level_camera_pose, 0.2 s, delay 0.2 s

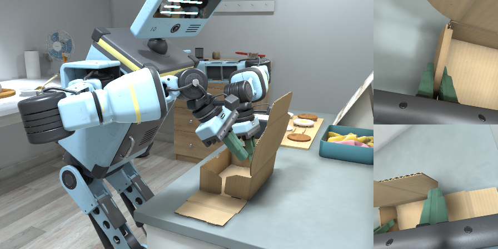R 131 301 825, 61 80 0, -46 35 -82, 0. L 212 408 1091, 25 96 -15, -49 0 -87, 9. Base. Camera 447, 0 27 96, 100 -1 0
R533575456561580500454535418000 L553602523525596485451500413009 B500500500

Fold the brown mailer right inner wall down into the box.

R519583449548585520456543421000 L553603523525596485451500413000
